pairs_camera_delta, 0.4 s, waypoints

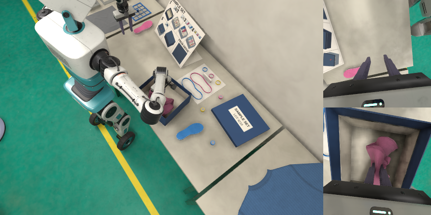R -4 -72 1303, -1 43 90, -68 65 -32, 16. L -239 -536 1413, -1 44 90, -87 44 -22, 51. Base. Camera 1214, 1 -43 -90

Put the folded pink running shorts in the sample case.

R: position x=+10 y=-4 z=+20 rotation rx=+0.1 ry=+0.2 rz=+0.3 grip=-7 | L: position x=+0 y=+0 z=-1 rotation rx=+0.0 ry=-0.2 rz=-0.4 | base forward=+0 left=+0 turn_left=+0.0
